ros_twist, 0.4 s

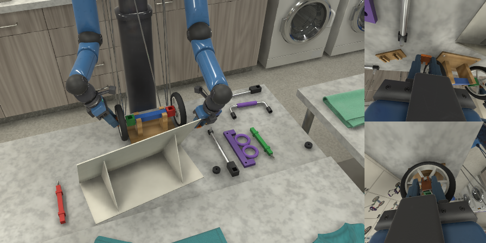R 419 -189 104, 1 47 -88, -100 -7 -5, 31. L 487 142 69, -36 -24 -90, 25 -96 16, 23. Base. Camera 1489 -206 1062, -71 20 -68, 27 96 0

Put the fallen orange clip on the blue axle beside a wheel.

right_twist: {linear: {x: 0.000, y: 0.000, z: 0.000}, angular: {x: 0.00, y: 0.00, z: 0.00}}
right_gripper: {position: 0.031}
left_twist: {linear: {x: -0.029, y: 0.002, z: 0.026}, angular: {x: -0.47, y: -0.17, z: -0.39}}
left_gripper: {position: 0.017}
cmd_vel: {linear: {x: 0.000, y: 0.000}, angular: {z: 0.000}}
